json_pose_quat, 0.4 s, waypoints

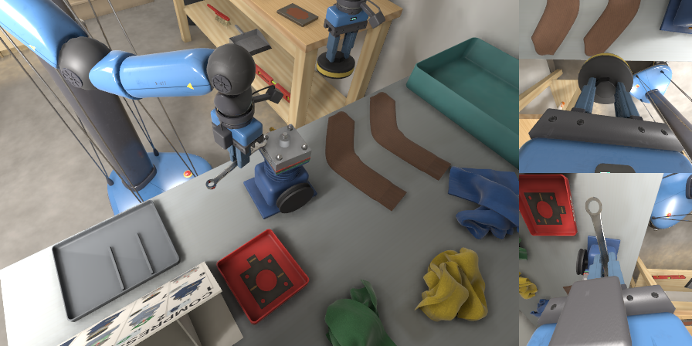R 639 -119 1077, 0 0 -100, -97 24 0, 13. L 689 298 1107, 0 0 -100, -60 -80 0, 36. Base. Camera 878 -437 1589, -29 49 -82, 86 51 0
{"right": {"position": [0.639, -0.119, 1.077], "rotation": [0.002, -0.617, 0.787, 0.001], "gripper": 0.013}, "left": {"position": [0.689, 0.298, 1.107], "rotation": [0.002, 0.948, -0.319, 0.001], "gripper": 0.036}, "base": [0.000, 0.000, 0.000]}

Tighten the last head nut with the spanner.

{"right": {"position": [0.638, -0.116, 1.076], "rotation": [0.001, -0.614, 0.790, 0.002], "gripper": 0.000}, "left": {"gripper": 0.000}}
